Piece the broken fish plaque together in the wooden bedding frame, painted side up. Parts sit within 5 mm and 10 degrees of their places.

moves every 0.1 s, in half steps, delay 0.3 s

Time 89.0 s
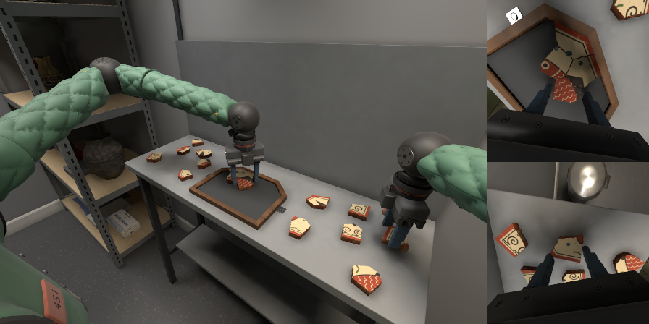C531 R587609346500600500471500404055e590546220 L502610404500600500598500522059e387533453

R398492567500498500500 L412496587500462500500e400514510
R396496568 L409498588500460500500e399518506
R395496570500498502500 L409496589500460500500e396514500
R394498568500498500500 L411496589500460500500e405518496
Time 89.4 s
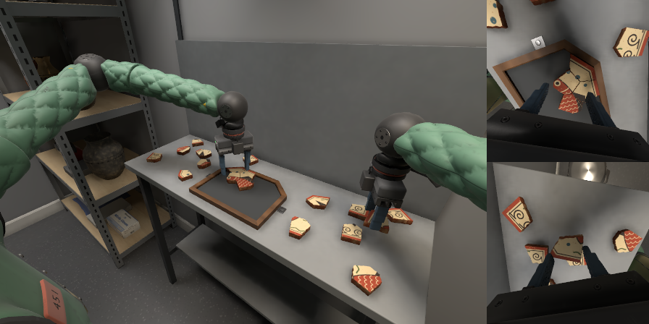C531 R575603355500600499472500404055e591541230 L492605415500600500593500537072e372532454

R395498570500498500500 L409498591500460500500e404520492
R396496570 L409498589500460500500e410520489
R395498570500498502500 L407500592502460500500e413522486
R395496570502496502500 L409504589502460502500e423526486
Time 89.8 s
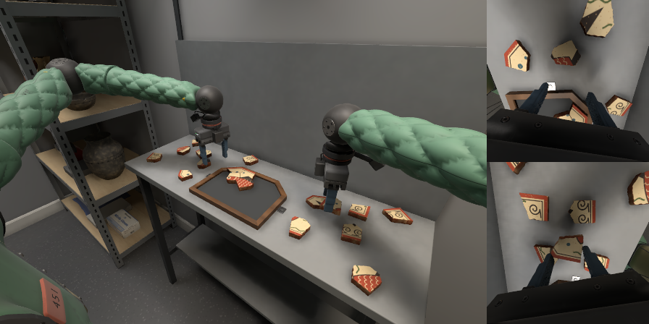C531 R553603370500600499473499404055e591535250 L473606435500600500578500563072e349535454

R395498570 L414510586500460502500e431528486
R398496567 L423514578500464500500e444522486
R398496567500498500500 L436512563500472500500
R398498567e452492619 L454508543502480502500
